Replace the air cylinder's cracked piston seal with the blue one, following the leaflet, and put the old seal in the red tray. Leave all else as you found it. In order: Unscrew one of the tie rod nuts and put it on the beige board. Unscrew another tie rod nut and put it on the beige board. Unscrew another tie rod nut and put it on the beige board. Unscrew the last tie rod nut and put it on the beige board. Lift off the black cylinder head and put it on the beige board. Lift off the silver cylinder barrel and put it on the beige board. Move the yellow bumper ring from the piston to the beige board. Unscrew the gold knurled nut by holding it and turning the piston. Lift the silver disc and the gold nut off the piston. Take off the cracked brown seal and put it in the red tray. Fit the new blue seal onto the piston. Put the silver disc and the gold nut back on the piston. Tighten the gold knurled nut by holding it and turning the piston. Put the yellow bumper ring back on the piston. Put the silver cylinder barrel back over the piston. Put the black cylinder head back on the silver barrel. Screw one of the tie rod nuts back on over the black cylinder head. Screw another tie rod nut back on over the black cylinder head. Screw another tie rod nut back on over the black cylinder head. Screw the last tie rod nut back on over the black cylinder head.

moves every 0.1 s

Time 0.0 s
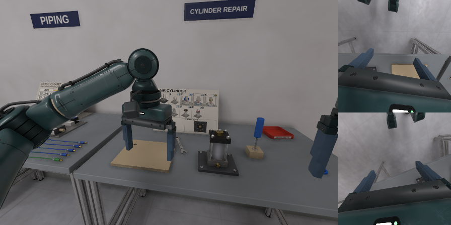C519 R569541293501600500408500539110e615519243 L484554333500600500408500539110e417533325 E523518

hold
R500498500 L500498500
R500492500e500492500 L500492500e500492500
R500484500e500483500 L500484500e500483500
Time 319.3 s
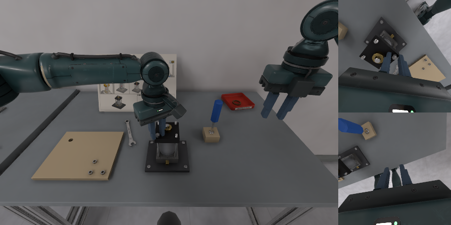C538 R566562326500600499598500482028e618531277 L488586332500600500420500440020e417527307 E500538

L500500500500447500500
L500501500500459500500
L501500500500475500500
L501500500500488500480e500496499
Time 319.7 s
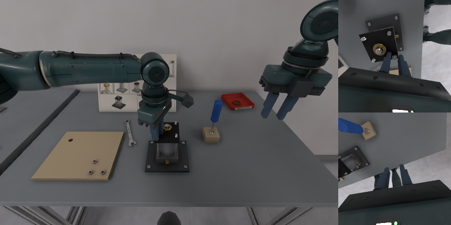C538 R566562326500600499598500482028e618531277 L488586332500600500459500409020e418525307 E500538

hold
hold
hold
hold
hold
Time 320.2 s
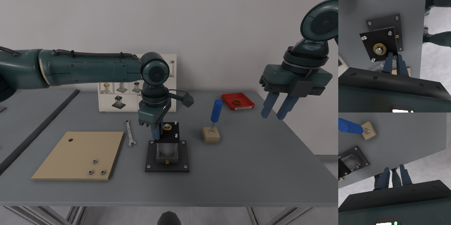C538 R566562326500600499598500482028e618531277 L488586332500600500461500408012e418524307 E500538

L500500500500525500500
L499500500500550500500
L499500500500562499500e499506501
L500500500500562500500
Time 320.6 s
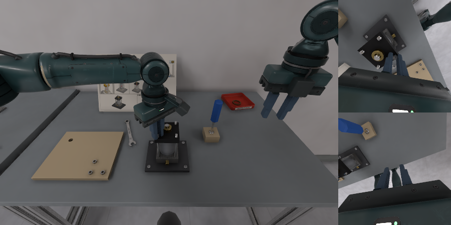C538 R566562326500600499598500482028e618531277 L488586331500600500418500443012e417526307 E500538

L500500500500563500500
L500500500500563500500e500505501
L500500500500562500500
L501500500500562500500
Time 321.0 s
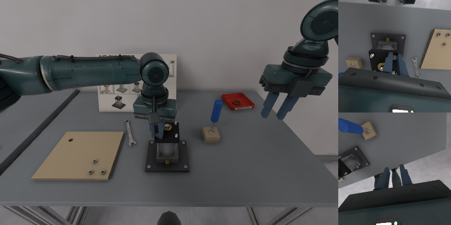C538 R566562326500600499598500482028e618531277 L488587331500600500404500529012e417529308 E500538

L501500500500563500500e501505501
L501500500500563500500
L501500500500562500500
L501500500500563500500e499502500
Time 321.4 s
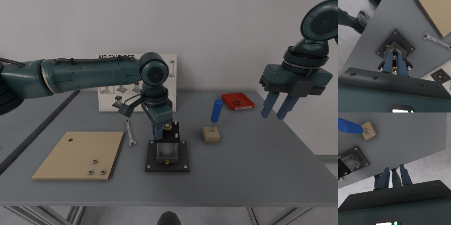C538 R566562326500600499598500482028e618531277 L488586332500600500463500593012e417531308 E500538

L501500500500563500500
L501500500500563500500
L502500500499563500500
L502500500499563500500e502504501
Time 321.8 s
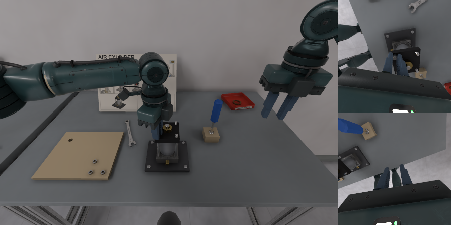C538 R566562326500600499598500482028e618531277 L488586332500600500550500587012e417533308 E500538

L501500499500562499500
L501500499500563499500e499503500
L501500499500563500500
L501500500500563500500e500500500
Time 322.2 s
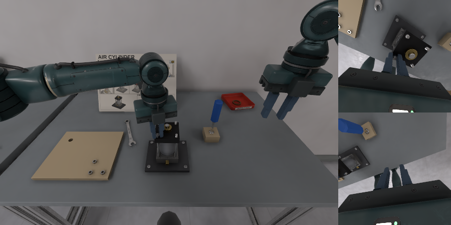C538 R566562326500600499598500482028e618531277 L488587332500600500599500516012e417534308 E500538

L501500500499563500500
L501500500499561500500
L501500500500553500500
L501500500500541499500
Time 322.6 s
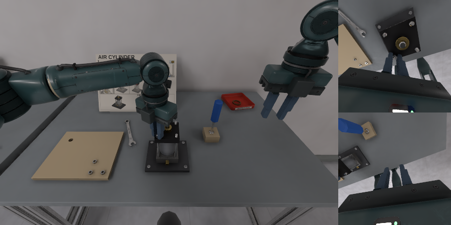C538 R566562326500600499598500482028e618531277 L488587332499600500577500437012e417536309 E500538

L500499500500525499500
L500499499500512500514
L500499499500504500508
hold
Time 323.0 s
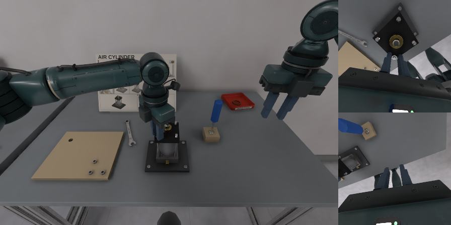C538 R566562326500600499598500482028e618531277 L488586332499600500560500420020e417536309 E500538

hold
L500501500500496500500
L500501500500475500500e501496500
L500501500500452500500
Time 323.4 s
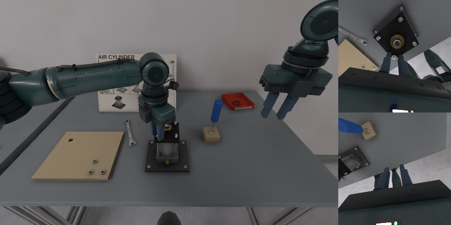C538 R566562326500600499598500482028e618531277 L488587332500600500570500429020e417536309 E500538

L500500500500440500500
L499501500500438500500e498496499
L499501500500438500500
L500500500500437500500
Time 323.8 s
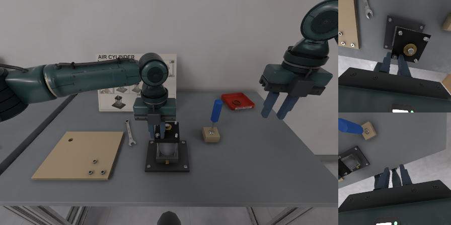C538 R566562326500600499598500482028e618531277 L488587332500600500600500508020e417534308 E500538

L501499500500437500500e501496500
L500499500500437500500
L500500500500438500500
L499501500500437500500e499495499
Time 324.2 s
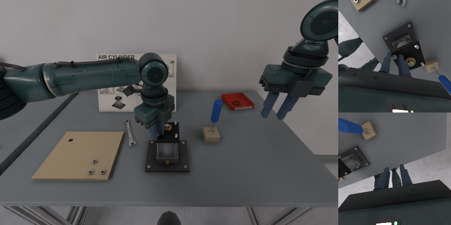C538 R566562326500600499598500482028e618531277 L488587332500600500556500583020e416533308 E500538

L500500500500437500500
L500499500500438500500
L500500500500437500500e501497500
L500500501500437500500
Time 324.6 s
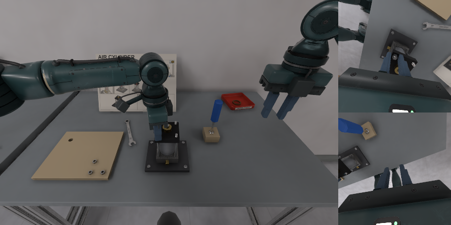C538 R566562326500600499598500482028e618531277 L488587332500600500469500595020e417531308 E500538

L500500500500438500500e500493499
L500500500500437500500
L500500500500437500500
L501500500500437499500e500494499
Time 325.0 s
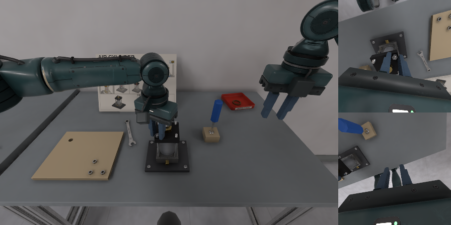C538 R566562326500600499598500482028e618531277 L488587332500600500407499536020e417529308 E500538

L500500500500437499500
L500500500500438500500
L499500500500438500500
L500500500500439500500e501493499
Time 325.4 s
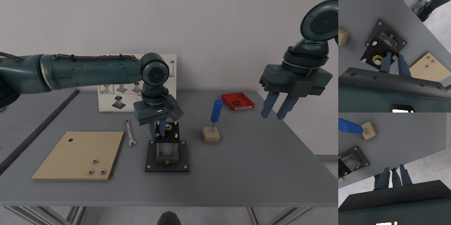C538 R566562326500600499598500482028e618531277 L488587332500600500414500449020e417527308 E500538

L500500500500448500500
L500499501500459500500
L500500500500475500500
L500500500500488500480
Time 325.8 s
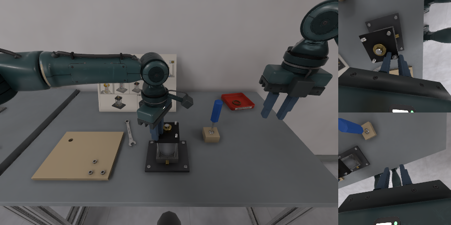C538 R566562326500600499598500482028e618531277 L488587332499600500458500409020e418525307 E500538

hold
hold
hold
hold
hold
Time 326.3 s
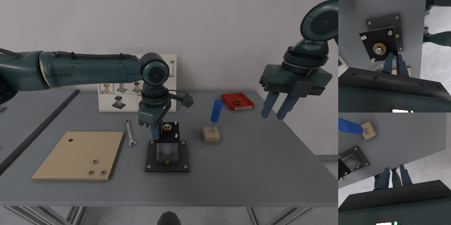C538 R566562326500600499598500482028e618531277 L488587332499600500461500408012e418525307 E500538

L501500500500525499500e500500500
L501501500500550499500
L501501500500561500500
L501501500500562500500
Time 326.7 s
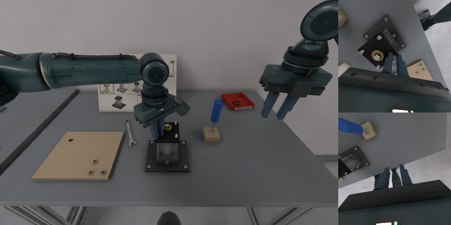C538 R566562326500600499598500482028e618531277 L488587332500600500418500443012e417527308 E500538

L501501500500563500500e500506501
L501501499500563500500
L501501499500563500500
L501501499499563500500e501504501
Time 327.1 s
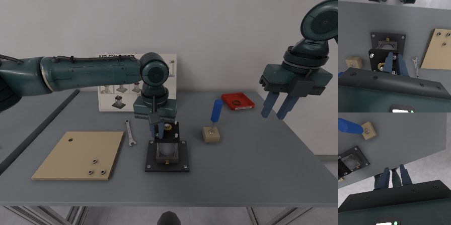C538 R566562326500600499598500482028e618531277 L488587332500600501404500529012e417529308 E500538

L501501500499563500500
L501501500500563500500
L501501500500563500500e501505501
L501501500500563500500
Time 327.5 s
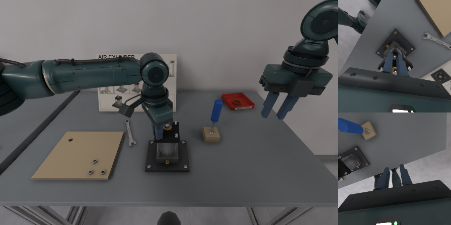C538 R566562326500600499598500482028e618531277 L488587332500600500463500593012e417531308 E500538

L501501500500562500500
L501501500500562500500e499503500
L501501500500563500500
L501501501500563500500
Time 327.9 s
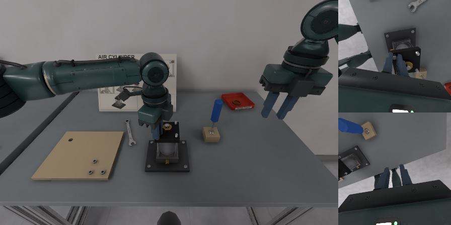C538 R566562326500600499598500482028e618531277 L488587332500600500550500587012e417532308 E500538

L501501500499563500500e501505501
L501501500499563500500
L501501500500563500500
L501501500500563499500e500501500
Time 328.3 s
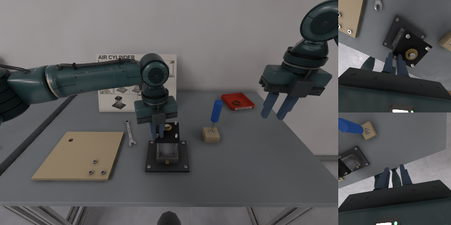C538 R566562326500600499598500482028e618531277 L488587332499600500599501515012e417535309 E500538

L501501500500563499500
L500501500500561500500
L501500499500552500500
L501500499500541500500
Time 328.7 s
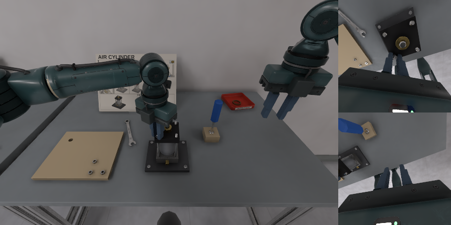C538 R566562326500600499598500482028e618531277 L488587332499600500577501437012e417536308 E500538

L501500499500525500500
L501500499500512500514
L501500499500504500508
hold
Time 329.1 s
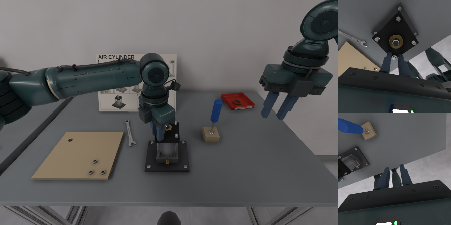C538 R566562326500600499598500482028e618531277 L488587332499600500560501420020e417536309 E500538

hold
L500500501500496500500
L500500501500475500500e498495499
L499500500500452500500
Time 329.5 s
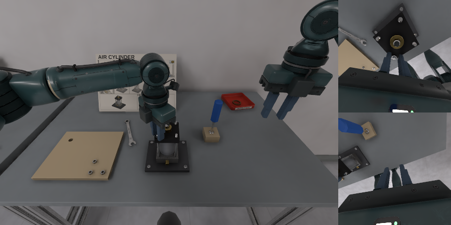C538 R566562326500600499598500482028e618531277 L489587332500600500570501429020e417536309 E500538

L499500500500440500500
L500500500500438499500e500499500
L500500500500437499500
L500500500500437500500e499494499
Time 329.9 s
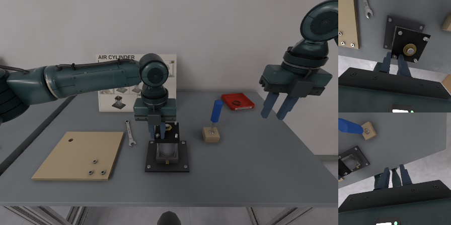C538 R566562326500600499598500482028e618531277 L488587332500600500600500509020e416535308 E500538

L500500500500438500500
L500500500500438500500
L500500500500438500500
L500500501499437500500e501496500
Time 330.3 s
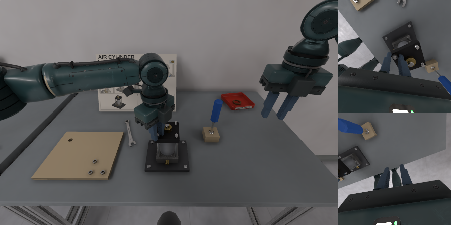C538 R566562326500600499598500482028e618531277 L488587332500600500556500583020e416533308 E500538

L500500500499437500500
L500500500500437500500
L500501500500437500500e500494499
L500500500500438500500
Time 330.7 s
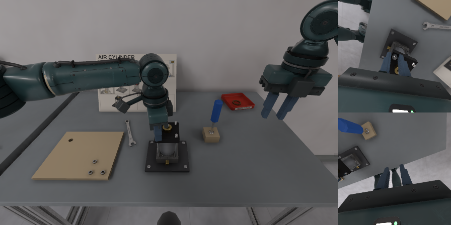C538 R566562326500600499598500482028e618531277 L488587332500600500469500595020e417532308 E500538

L500499500500438500500
L500499499500438500500
L500500500500437500500e500493499
L500500500500438500500
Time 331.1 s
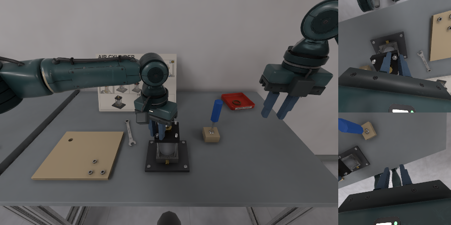C538 R566562326500600499598500482028e618531277 L488587331500600500407500536020e417529308 E500538

L500500500500437500500
L500500500500437500500e500495499
L500500500500437500500
L500499500500439500500e501493499
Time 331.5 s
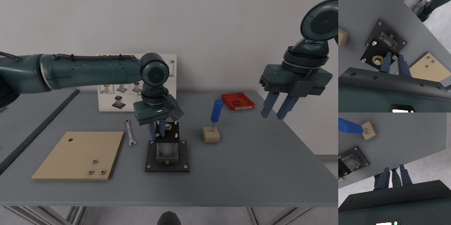C538 R566562326500600499598500482028e618531277 L488587331500600500414500449020e417527308 E500538

L500500500500449500500
L500500501500460500500
L500501500500475500500
L500501500500488500480
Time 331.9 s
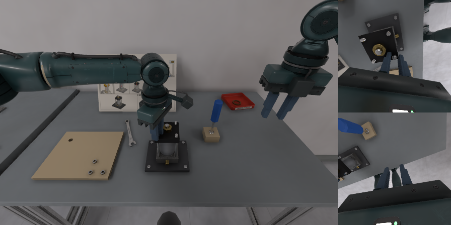C538 R566562326500600499598500482028e618531277 L488587332499600500457500410020e418526307 E500538

L500500500500496500500
hold
hold
hold
hold
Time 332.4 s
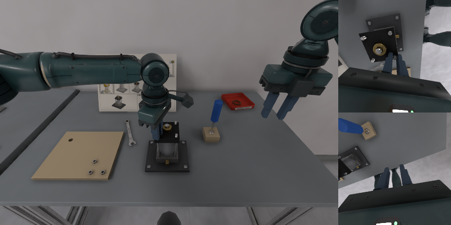C538 R566562326500600499598500482028e618531277 L488587332499600500461500408012e418526307 E500538

L500500500500524500500e500500500
L500500500500548500500
L500500500500559500500
L500500500500560500500e497505500
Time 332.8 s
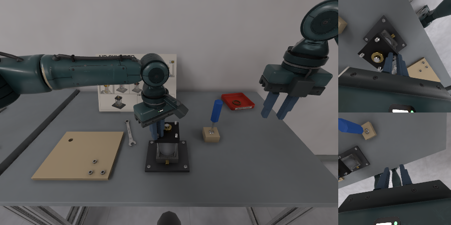C538 R566562326500600499598500482028e618531277 L488587331499600500413500450012e417527308 E500538

L500500500500560499500
L500500500500561500500
L500500500500560500500e498504500
L500500500500560500500
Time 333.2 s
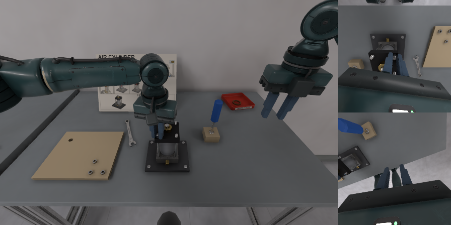C538 R566562326500600499598500482028e618531277 L488587331500600501406500534012e417529308 E500538

L500500500500560500500
L500500500500560500500e501504501
L500500500500561500500
L500500500500561500500
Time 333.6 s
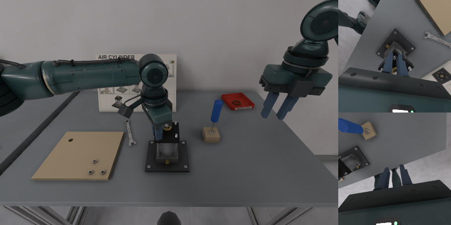C538 R566562326500600499598500482028e618531277 L488587332501600500465500594012e416531308 E500538

L500500500500560500500e499503500
L500500500500560500500
L500500500500561500500
L500500500500561500500e502503501
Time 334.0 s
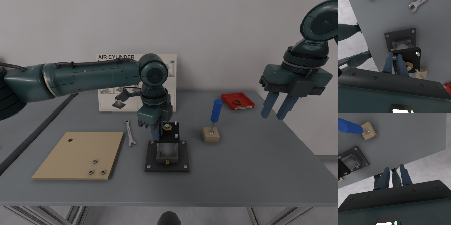C538 R566562326500600499598500482028e618531277 L488587332500600500549500587012e416533308 E500538

L500500500500560500500
L501500500500560500500
L500500500500560500500e500501500
L500500500500559500500
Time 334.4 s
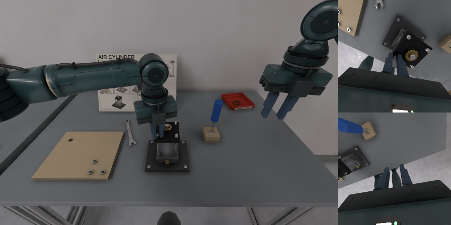C538 R566562326500600499598500482028e618531277 L488587332500600499598500520012e417534308 E500538

L500500500500551500500
L500501500500541500500
L500501500500526500500
L500501500500513500500
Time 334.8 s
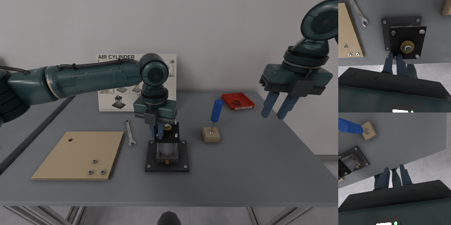C538 R566562326500600500598500482028e618531277 L488587332500600500596500471012e417535309 E500538

hold
hold
L500501499500500500515
L500501499500500500509
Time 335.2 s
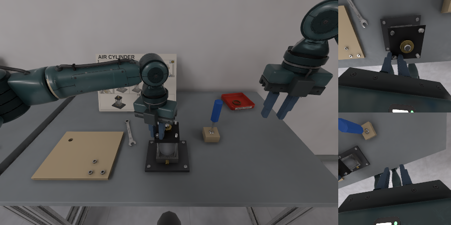C538 R566562326500600499598500482028e618531277 L488587332500600500595500469022e417535308 E500538

hold
hold
L500499500
L499490500500499500500
L497481500500496500500
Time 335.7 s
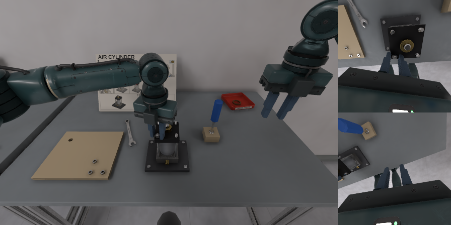C538 R566562326500600499598500482028e618531277 L488586332500600499595500469021e417535308 E500538

L485480499500484500500e486487494
L473487497500470500500e476489490
L464497496500459500500e468494486
L462506495500454500500
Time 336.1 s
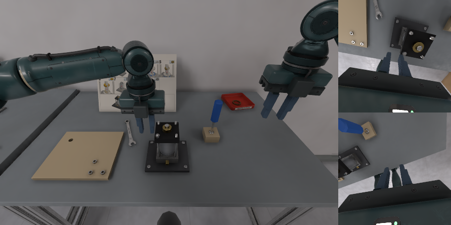C538 R566562326500600499598500482028e618531277 L479580331500600500600500506021e408531305 E500538

L462513495500452500500
L463518493500451500504
L467524490499451500500
L470528489499452500497e476510483
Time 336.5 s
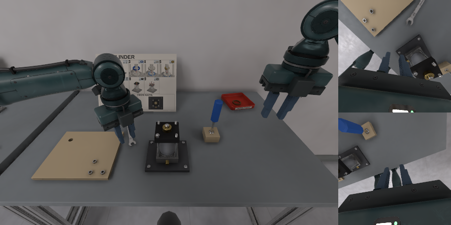C538 R566562326500600499598500482028e618531277 L463587328501600500573499568025e394535297 E500538

L472531487499451501500e476511482
L472531487500451501500e477513481
L471532487500452500500e478514479
L470531488500452500500e477511477
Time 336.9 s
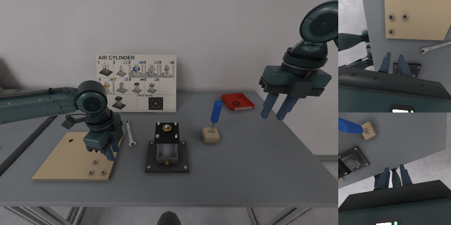C538 R566563326500600499598500482028e618531277 L451601323500600500511500599022e384540289 E500538

L473527491500456500500
L477522494500462500500
L483517497500472500500
L488511498500482500500
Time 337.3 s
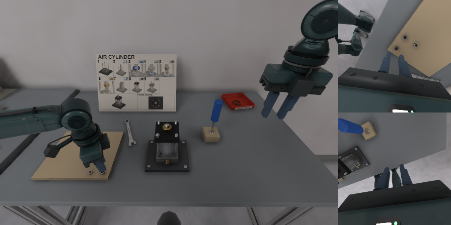C538 R566562326500600500598500482028e618531277 L442610320500600500458500591022e378544282 E500538

L494506500500491500500
hold
hold
L500500500
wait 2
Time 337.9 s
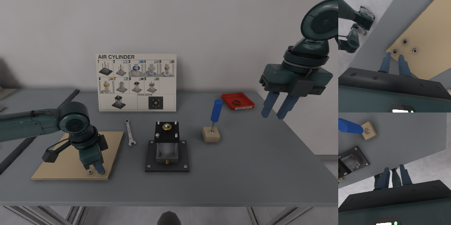C538 R566562326500600499598500482028e618531277 L440612319500600500451500587022e377544280 E500538

L499510499500502500500
L499519499500504500500
L499521500500504500500
L500516501
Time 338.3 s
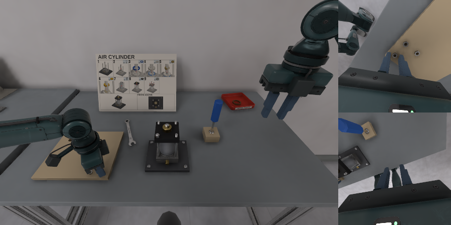C538 R566562326500600499598500482028e618531277 L440618319501600500454500589022e377547281 E500538

L501509501
L501504500
hold
L500501500500500500478
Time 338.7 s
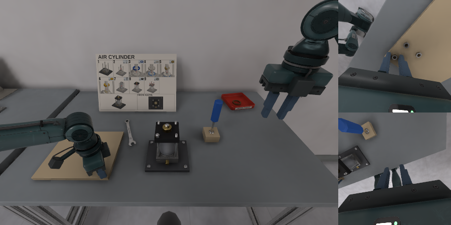C538 R566562326500600500598500482028e618531277 L440620320500600500455500589022e378548281 E500538

hold
hold
hold
hold
hold
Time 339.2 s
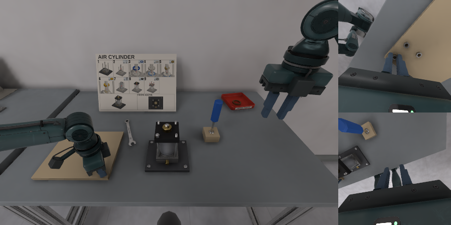C538 R566562326500600499598500482028e617531277 L440620320500600500455500589012e378548281 E500538

L501490501
L503478502500498500500
L510465509500488500500e506485509
L518459515500476500500e514483518
